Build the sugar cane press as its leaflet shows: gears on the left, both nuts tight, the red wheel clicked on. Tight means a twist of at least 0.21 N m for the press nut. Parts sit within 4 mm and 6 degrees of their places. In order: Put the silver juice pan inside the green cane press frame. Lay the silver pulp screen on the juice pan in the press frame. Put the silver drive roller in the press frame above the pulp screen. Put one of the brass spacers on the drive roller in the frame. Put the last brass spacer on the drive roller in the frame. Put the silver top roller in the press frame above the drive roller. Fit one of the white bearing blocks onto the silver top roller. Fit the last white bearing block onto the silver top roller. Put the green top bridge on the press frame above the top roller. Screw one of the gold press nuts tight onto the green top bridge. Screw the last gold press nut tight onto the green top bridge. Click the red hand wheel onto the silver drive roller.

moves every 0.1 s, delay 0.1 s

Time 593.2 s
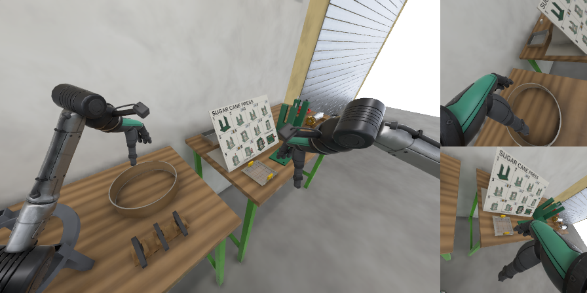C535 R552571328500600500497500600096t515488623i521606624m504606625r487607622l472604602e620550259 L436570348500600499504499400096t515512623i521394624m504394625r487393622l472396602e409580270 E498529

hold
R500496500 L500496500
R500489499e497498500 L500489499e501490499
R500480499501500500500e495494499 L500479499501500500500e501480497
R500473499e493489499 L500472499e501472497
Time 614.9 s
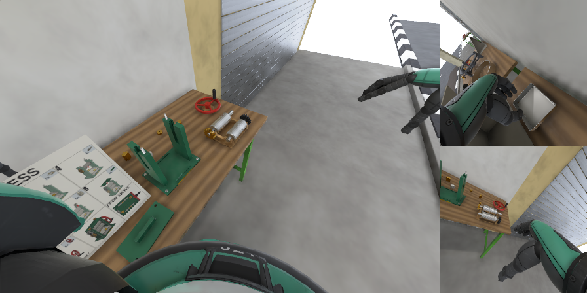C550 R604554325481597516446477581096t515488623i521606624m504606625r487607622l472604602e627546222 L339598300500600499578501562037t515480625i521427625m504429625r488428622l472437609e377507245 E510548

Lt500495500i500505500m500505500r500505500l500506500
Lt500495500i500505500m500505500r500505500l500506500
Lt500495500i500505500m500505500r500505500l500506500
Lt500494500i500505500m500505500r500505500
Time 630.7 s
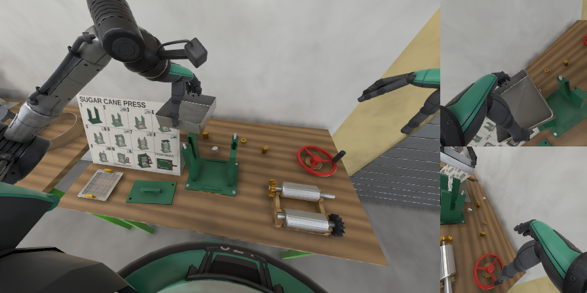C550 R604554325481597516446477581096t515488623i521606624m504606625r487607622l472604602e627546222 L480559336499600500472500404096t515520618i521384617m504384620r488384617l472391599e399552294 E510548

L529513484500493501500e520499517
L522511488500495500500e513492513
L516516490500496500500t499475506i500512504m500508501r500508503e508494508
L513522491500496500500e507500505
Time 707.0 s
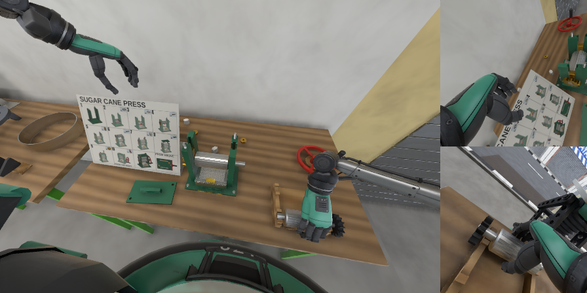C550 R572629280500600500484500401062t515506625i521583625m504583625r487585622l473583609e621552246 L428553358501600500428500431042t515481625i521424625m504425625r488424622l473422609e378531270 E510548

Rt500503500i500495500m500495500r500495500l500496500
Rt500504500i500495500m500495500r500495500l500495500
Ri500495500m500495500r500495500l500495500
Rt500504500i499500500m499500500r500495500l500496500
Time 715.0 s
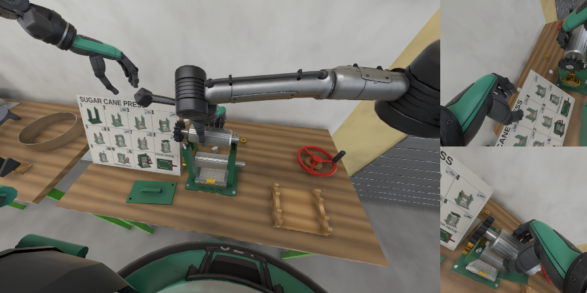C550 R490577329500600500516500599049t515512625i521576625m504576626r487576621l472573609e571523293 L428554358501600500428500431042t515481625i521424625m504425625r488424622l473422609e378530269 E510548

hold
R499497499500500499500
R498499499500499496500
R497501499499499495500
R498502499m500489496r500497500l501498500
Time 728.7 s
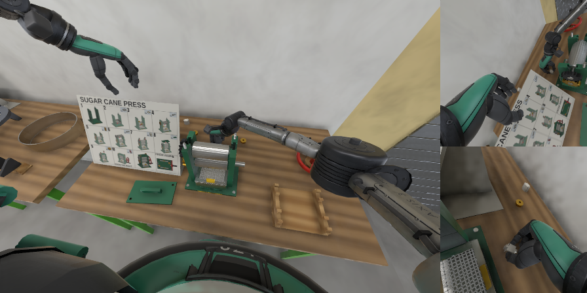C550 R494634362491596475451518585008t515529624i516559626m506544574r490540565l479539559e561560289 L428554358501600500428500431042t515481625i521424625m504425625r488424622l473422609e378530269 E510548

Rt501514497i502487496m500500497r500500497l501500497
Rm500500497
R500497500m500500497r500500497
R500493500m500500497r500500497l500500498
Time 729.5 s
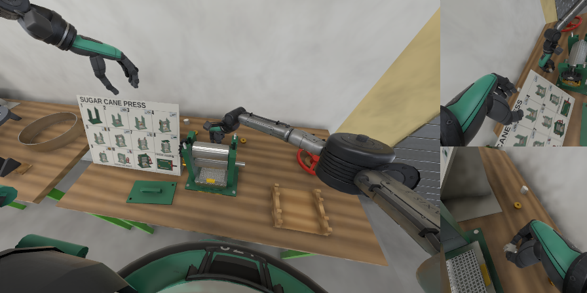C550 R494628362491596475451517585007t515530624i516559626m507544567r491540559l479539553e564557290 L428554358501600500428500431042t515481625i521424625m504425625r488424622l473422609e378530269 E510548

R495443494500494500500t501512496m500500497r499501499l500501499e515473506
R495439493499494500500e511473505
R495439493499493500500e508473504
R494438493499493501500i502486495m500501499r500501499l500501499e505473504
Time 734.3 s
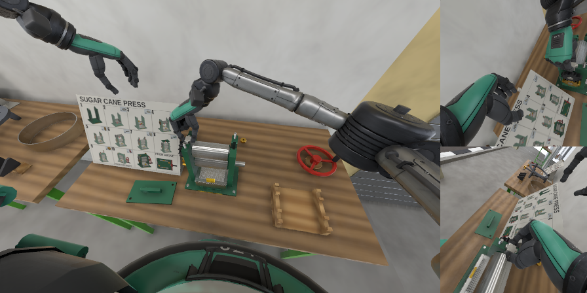C550 R474584332504598480402507517008t515529624i516558626m507545563r490542556l478541551e566544294 L428553358501600500428501431042t515481625i521424625m504425625r488424622l473422609e378530270 E510548

R500504500
R500506500
R500499500
hold
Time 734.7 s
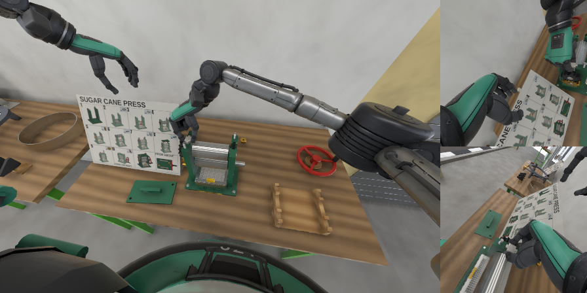C550 R474585332503598481402507517008t515529624i516558625m507545563r490542556l478541551e565544294 L428553358501600500428501431042t515481625i521424625m504425625r488424622l473422609e378530270 E510548

hold
hold
hold
hold
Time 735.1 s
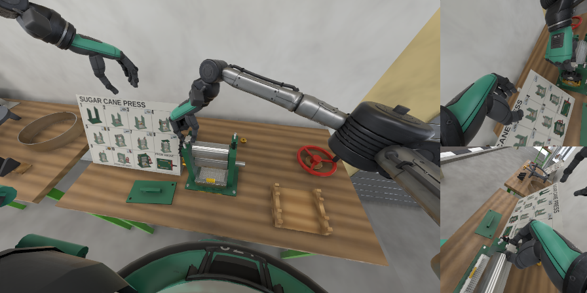C550 R474584332504598480402507517008t515529624i516558625m507545563r490542556l478541551e565544293 L428553358501600500428500431042t515481625i521424625m504425625r488424622l473422609e378530269 E510548

R500500500
R500503500
R500505500
R500507500
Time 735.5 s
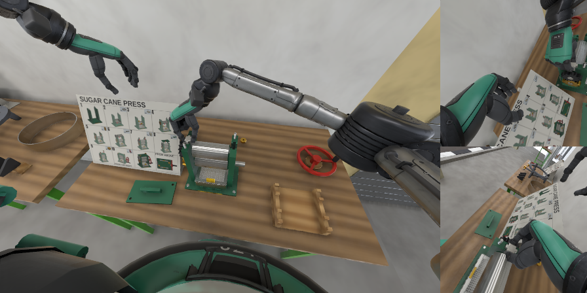C550 R474585332504598480402507517008t515529624i516558625m507545563r490542556l478541551e565544294 L428553358501600500428501431042t515481625i521424625m504425625r488424622l473422609e378530270 E510548

R500499500
hold
hold
hold
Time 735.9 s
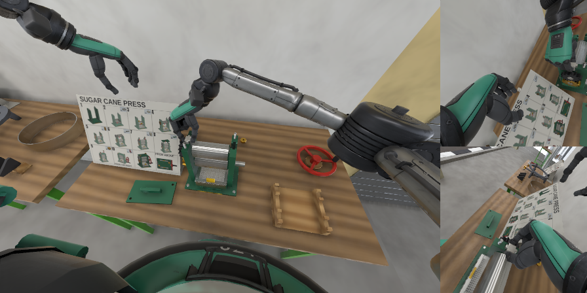C550 R474584332504598480402507517008t515529624i516558625m507545563r490542556l478541551e565544293 L428553358501600500428500431042t515481625i521424625m504425625r488424622l473422609e378530269 E510548

hold
hold
Rt501509498i501492497l500501500
R501500500t500502500i500498500l500501500
Rt500499500i500501500l500499500
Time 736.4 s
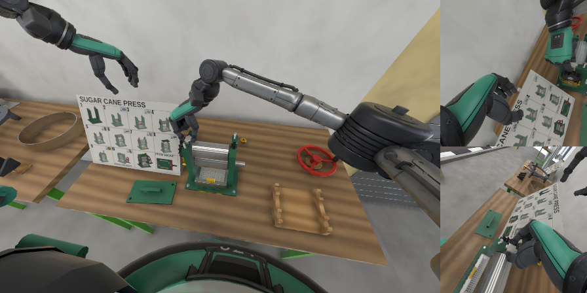C550 R474584332504598480402507517008t515529624i516558625m507545563r490542556l478541551e565544294 L428553358501600500428501431042t515481625i521424625m504425625r488424622l473422609e378530269 E510548

Rt500499500i500502500l500499500
Rt500498500i500502500
Rt500497500i499503500
Rt500494500i499511500m500500502r500499502l501500501
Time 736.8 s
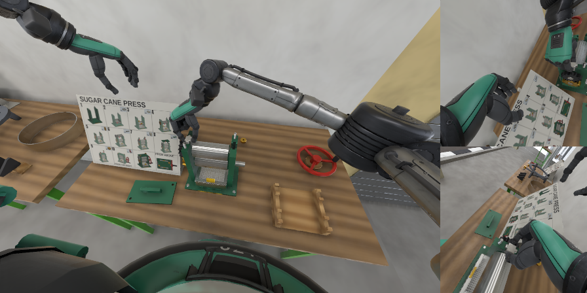C550 R474584332504598480402507517011t515527624i516559625m507545563r490542556l478541551e565544293 L428553358501600500428501431042t515481625i521424625m504425625r488424622l473422609e378530269 E510548

Rt500493500i499516500m500498506r500497503l501499505
Rt500496500i499518500m500499505r500498506l501499504
Rt500499500i499518501m500499507r500499504
Ri499515501m499500506r500500503l500500502
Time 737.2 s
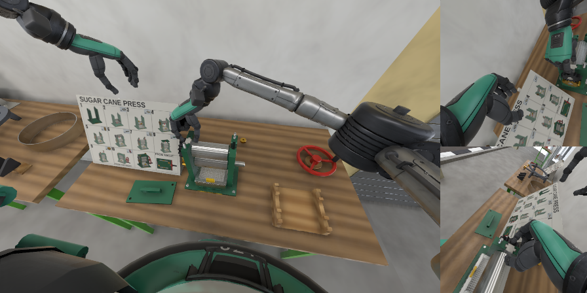C550 R474584332504598480402507517022t515521624i516570624m507544568r490540561l478539555e565544294 L428553358501600500428500431042t515481625i521424625m504425625r488424622l473422609e378530270 E510548

Ri499510500r500500502
Rm500500503r500500502l500500502
R499501500i499504501r500500502
R500495499i500494501m500500501r500500502l500500502
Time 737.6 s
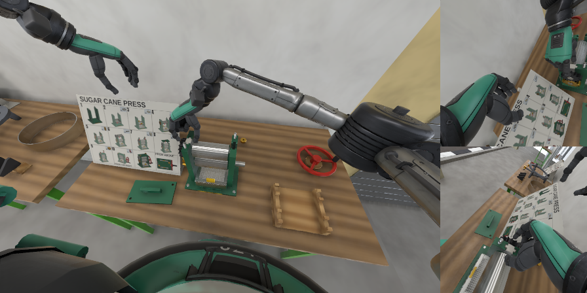C550 R474584332504598480402507517027t515521624i515581624m506544573r490540563l478539557e566544293 L428553358501600500428500431042t515481625i521424625m504425625r488424622l473422609e378530269 E510548

R502483499i501491501r500500502
R506473499501501500500r500500502
R514469500501503501500i500496500l501500501
R526474499501505502500
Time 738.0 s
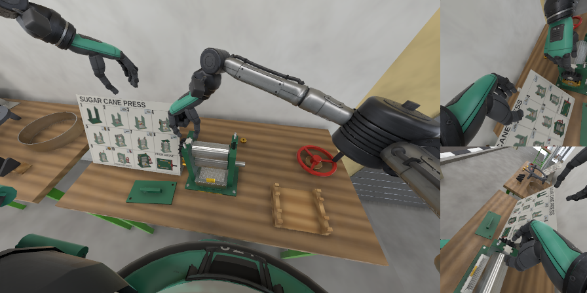C550 R476577332503598481402507518023t515521624i515574626m506544574r490540566l478539559e566542294 L428553358501600500428501431042t515481625i521424625m504425625r488424622l473422609e378530269 E510548

R542481498501507503500e543495490
R554487497502509503500
R562489497502511503500
R565490496502512504500
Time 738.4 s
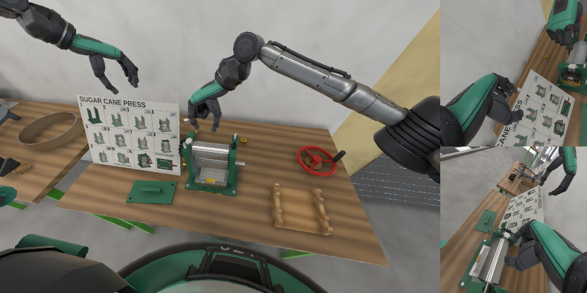C550 R493570331498599484404502528022t515521624i515573626m506544574r490540566l479539559e582540289 L428553358501600500428501431042t515481625i521424625m504425625r488424622l473422609e378530269 E510548

R567491496502512504500
R568491496503512503500e552500458
R568490496503512503500e547496455
R567490496502512503500e542496452
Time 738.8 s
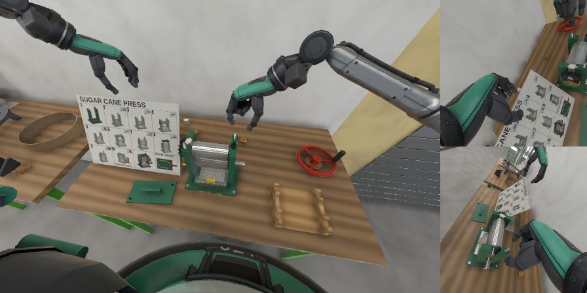C550 R519566329490599490411496544022t515521624i515573626m506544574r490540566l479539559e605541275 L428554358501600500428501431042t515481625i521424625m504425625r488424622l473422609e378530269 E510548

R567491496502511503500e536496451
R567491497503511503500e531494450
R568491497503512503500e526492449
R567490496503512502500
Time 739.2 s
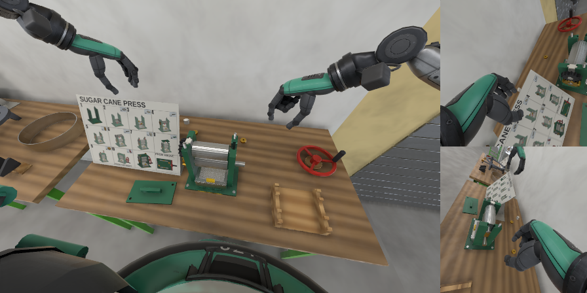C550 R546562328485599497419489558022t515521624i515573626m506544574r490540566l479539559e620539255 L428553358501600500428501431042t515481625i521424625m504425625r488424622l473422609e378530269 E510548

R567490495504512502500
R567491496504512502500
R567491496504512502500
R566491496504512501500
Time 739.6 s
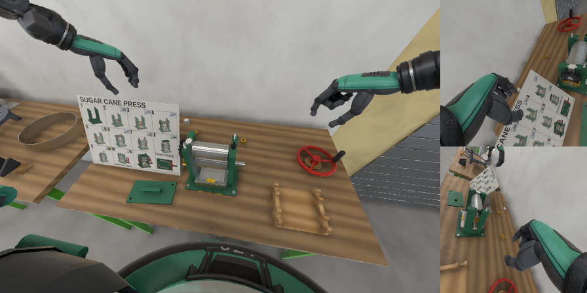C550 R573559326481598505431483570022t515521624i515573626m506544574r490540566l479539559e627536234 L428554358501600500428501431042t515481625i521424625m504425625r488424622l473422609e378530270 E510548

R565491496504511501500
R561492496503511502500
R551493497503509502500
R537495497502507501500
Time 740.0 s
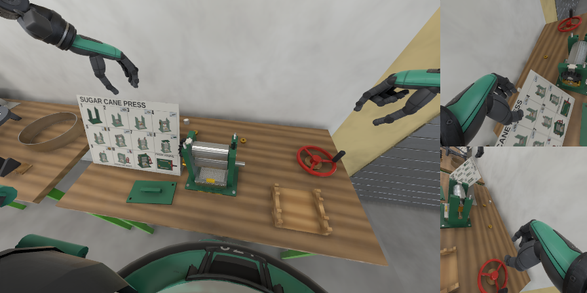C550 R598555325480597514443477579022t515521624i515573626m506544574r490540566l479539559e628531220 L428554358501600500428501431042t515481625i521424625m504425625r488424622l473422609e378530269 E510548

R519498498
hold
hold
hold
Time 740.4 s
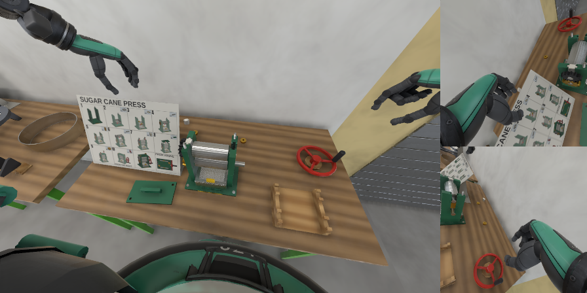C550 R605554324480597516447475581022t515521624i515573626m506544574r490540566l479539559e628529217 L428554358501600500428501431042t515481625i521424625m504425625r488424622l473422609e378530269 E510548

hold
B500504504
B498514514
B497526527
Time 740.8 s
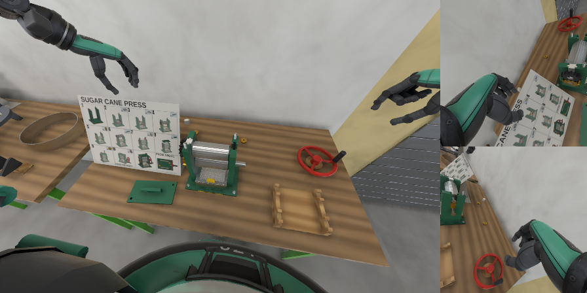C550 R605554324480597516447475581022t515521624i515573626m506544574r490540566l479539559e628530216 L428553358500600500428500431042t515481625i521424625m504425625r488424622l473422609e378530270 E510548

R494497501500500499500 B495536538
B494543546
B493547549
B494544546
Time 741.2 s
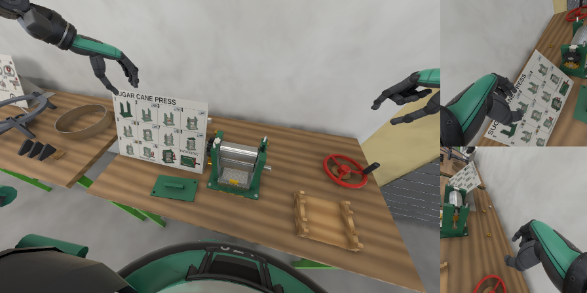C550 R605554324480597516446476581022t515521624i515573626m506544574r490540566l479539559e631530214 L428554358501600500428500431042t515481625i521424625m504425625r488424622l473422609e381530271 E510548

B495538540
R504501498 B496528530
B498516517
B499507510
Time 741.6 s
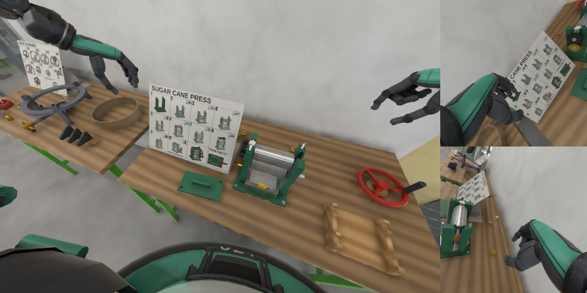C550 R605554324481597516446476581022t515521624i515573626m506544574r490540566l479539559e630530216 L428554358501600500428501430042t515481625i521424625m504425625r488424622l473422609e380530270 E510548

B501506518
B501511533
B502517548
B502522560
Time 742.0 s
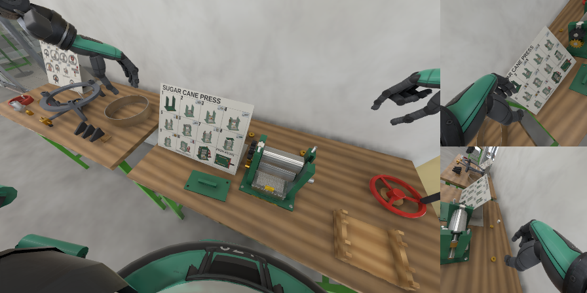C550 R605555324480597516447475581022t515521624i515573626m506544574r490540566l479539559e627530215 L427553358500600500428500431042t515481625i521424625m504425625r488424622l473422609e378530272 E510548

B502525570
B501526574
B501525573
B502523567
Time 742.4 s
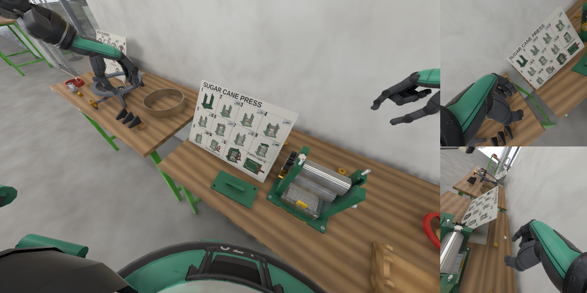C550 R605554324481597516446476581022t515521624i515573626m506544574r490540566l479539559e630529213 L428554358501600500428500430042t515481625i521424625m504425625r488424622l473422609e381530272 E510548

B502520558
B501515545
B501510529
hold
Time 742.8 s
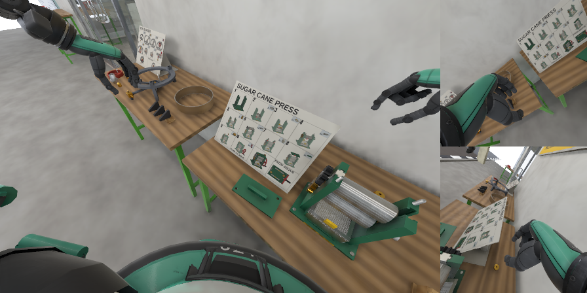C550 R605554324481597516446476581022t515521624i515573626m506544574r490540566l479539559e629529215 L428554358501600500428501430042t515481625i521424625m504425625r488424622l473422609e380530270 E510548

hold
hold
hold
hold
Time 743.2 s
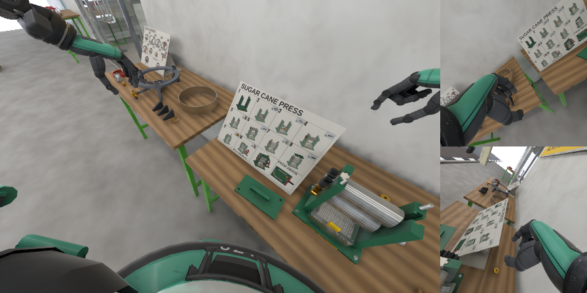C550 R605554324480597516447476581022t515521624i515573626m506544574r490540566l479539559e628530217 L428554358501600500428500431042t515481625i521424625m504425625r488424622l473422609e377530270 E510548

hold
hold
hold
hold
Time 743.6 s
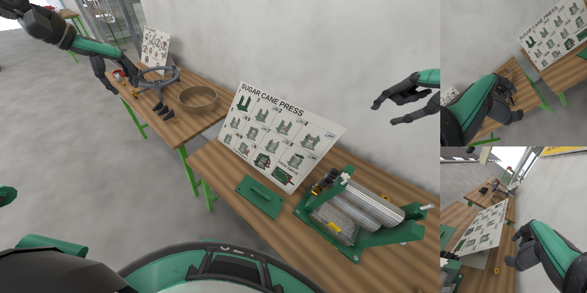C550 R605554324481597516447476581022t515521624i515573626m506544574r490540566l479539559e628530217 L428554358501600500428501431042t515481625i521424625m504425625r488424622l473422609e378530269 E510548

R502510508499505500500t500496500i500503500
R504521518497510500500
R505534528496515501500
R507541535495519501500
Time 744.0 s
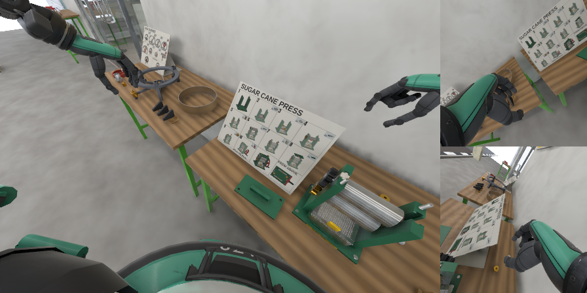C550 R606559329482597515454478586027t515518624i515575626m506544574r490540566l479539559e628531219 L428554358501600500428501431042t515481625i521424625m504425625r488424622l473422609e378530270 E510548

R508546539495521501500
R509547540495522501500
R509547540495522501500
R509548540495522501500
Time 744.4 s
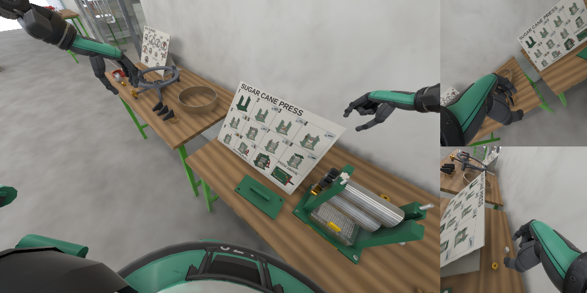C550 R610578344483598512481485597028t515517624i515576626m506544574r490540566l479539559e627538230 L428554358501600500428500431042t515481625i521424625m504425625r488424622l473422609e378530269 E510548

R509547540495523501500
R509547540496523501500e485518539
R509547540496523502500e481517541
R510546540496522502500
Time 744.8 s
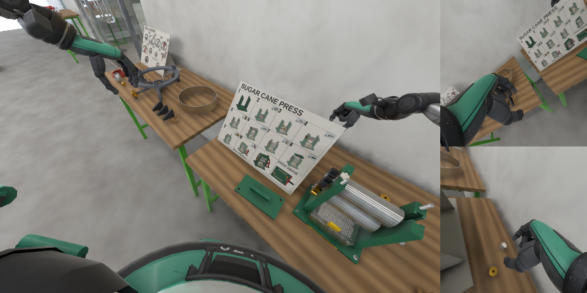C550 R614597360483598509512493599028t515517624i515576626m506544574r490540566l479539559e623546245 L428554358501600500428500431042t515481625i521424625m504425625r488424622l473422609e378530269 E510548

R509544538496521502500
R508541534497519502500
R506535524498514501500
R504528513499508500500
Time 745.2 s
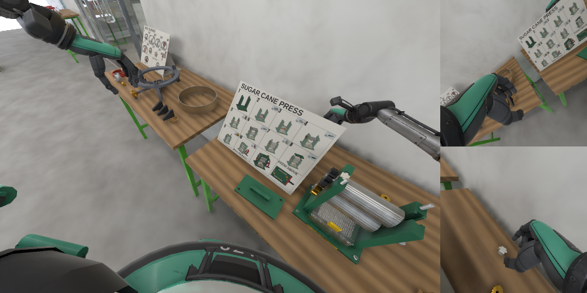C550 R617614374480598508538500592028t515517624i515576626m506544574r490540566l479539559e612553263 L428554358501600500428500430042t515481625i521424625m504425625r488424622l473422609e378530269 E510548

R502516505500504499500
R501506501
hold
hold
